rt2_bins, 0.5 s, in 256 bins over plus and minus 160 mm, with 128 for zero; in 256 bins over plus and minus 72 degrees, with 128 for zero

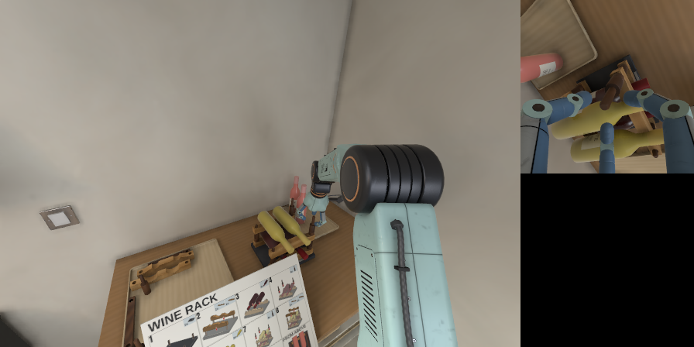R 510 -308 229, 21 -13 -97, -50 84 -22, 44, tips 0 -29 146, 26 15 146, -27 15 146. Base. Camera 50 168 743, 80 -41 -44, -45 -89 0

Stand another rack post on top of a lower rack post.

0 148 220 155 123 132 155 176 128 128 128 128 128 128 129 128 128 128 128 128
